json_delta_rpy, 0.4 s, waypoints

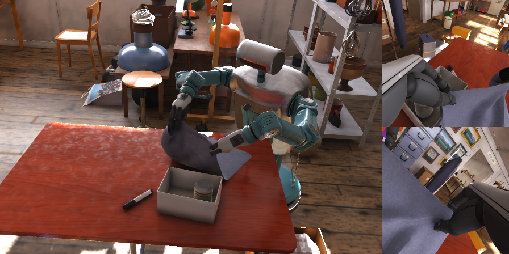R 779 31 960, 42 15 -90, 84 31 45, 0, tips 15 36 126, 21 51 126, 5 50 125. L 770 228 967, -6 -74 -67, -99 -3 13, 0, tips 14 -36 126, 20 -50 126, 5 -52 126. Camera 1559 921 1684, -59 -61 -52, -74 67 5

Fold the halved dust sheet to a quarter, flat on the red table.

{"right": {"position": {"x": 18.8, "y": 4.1, "z": -1.7}, "rotation": {"roll": 0.5, "pitch": -1.5, "yaw": -0.5}, "thumb": {"thumb_x": 0.9, "thumb_y": 18.8, "thumb_z": -6.2}, "index": {"index_x": -1.2, "index_y": -12.4, "index_z": -4.5}, "middle": {"middle_x": 0.3, "middle_y": -4.1, "middle_z": -1.8}}, "left": {"position": {"x": 19.6, "y": 5.7, "z": -1.7}, "rotation": {"roll": -2.3, "pitch": 2.7, "yaw": 3.4}, "thumb": {"thumb_x": 3.4, "thumb_y": -22.0, "thumb_z": -7.1}, "index": {"index_x": 0.3, "index_y": 10.6, "index_z": -4.0}, "middle": {"middle_x": 0.2, "middle_y": 5.2, "middle_z": -2.6}}}
